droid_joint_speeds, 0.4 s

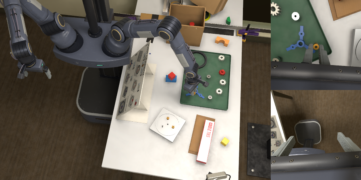R joints -14 11 5 95 -20 81 24, 409 -176 439, 0 0 -100, 0 -100 0, 110. L joints 54 36 -18 98 16 17 -24, 253 625 101, 11 17 -98, 83 -55 0, 14. Torso joints 585. Base. Camera 1100 454 1792, -44 -9 -90, -13 99 -4

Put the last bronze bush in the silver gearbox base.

[0.00, 0.00, 0.00, 0.00, 0.00, 0.00, 0.00, 0.00, -0.65, 0.07, -0.18, 0.14, -0.12, -0.10, 0.24, 1.00, 0.000, 0.000, 0.000, 0.000]
